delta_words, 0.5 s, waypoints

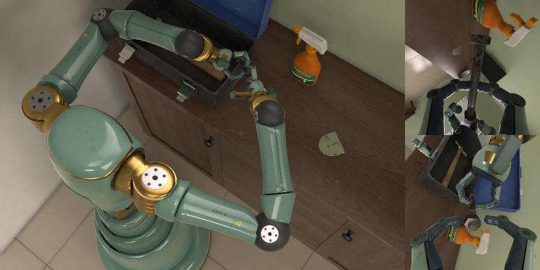R 45 1061 556, -23 52 82, 7 -83 55, 26, tips 0 -19 85, 0 18 84. L 43 1090 591, 81 58 -12, 53 -62 57, 3, tips 0 9 84, 0 -5 84. Camera 1337, -6 93 36, 100 6 0

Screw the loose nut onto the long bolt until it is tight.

R right 1 tipaway 14 ccw 33 tipright 51 open 1t500500500i500501500 L right 0 tipaway 0 close 3t500486489i500521479
